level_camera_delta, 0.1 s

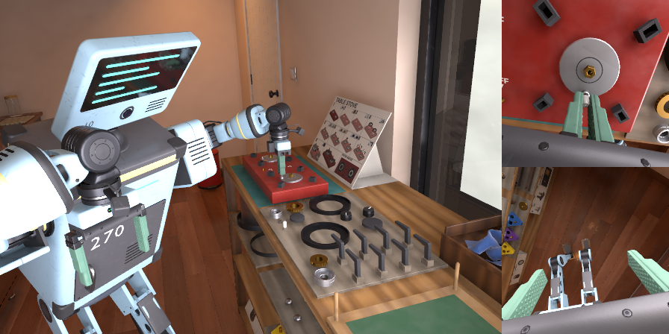R -269 370 600, 0 100 0, -60 0 -80, 110. L 73 492 1325, 0 100 0, 19 0 -98, 9. Base. Camera 1479, -3 33 94, 100 8 0

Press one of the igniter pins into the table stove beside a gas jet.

R500500500 L500503500500500500491
